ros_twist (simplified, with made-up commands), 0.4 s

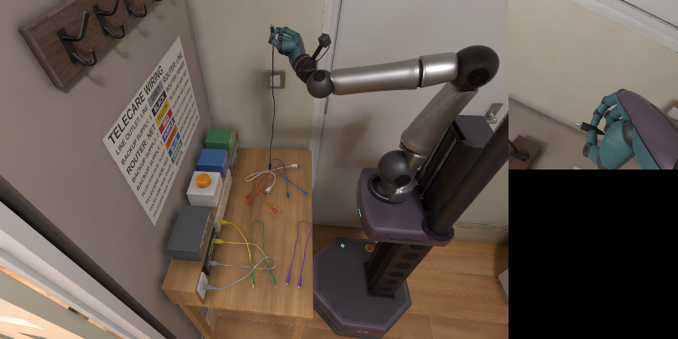R 487 -198 1495, 92 -28 28, -29 -96 0, 1, tips 18 35 106, 20 56 107, 7 45 63, -10 43 55, -22 42 50. Base. Camera 394 685 1845, 14 -67 -73, -99 -13 -6

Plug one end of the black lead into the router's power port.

twist: {linear: {x: 0.000, y: 0.000, z: 0.000}, angular: {x: 0.00, y: 0.00, z: 0.00}}
gripper: {position: 0.000}
thumb: {thumb_x: 0.000, thumb_y: 0.000, thumb_z: 0.000}
index: {index_x: -0.002, index_y: 0.000, index_z: 0.003}
middle: {middle_x: 0.000, middle_y: 0.000, middle_z: 0.000}
ring: {ring_x: 0.000, ring_y: 0.000, ring_z: 0.000}
little: {little_x: 0.000, little_y: 0.000, little_z: 0.000}
cmd_vel: {linear: {x: 0.000, y: 0.000}, angular: {z: 0.000}}
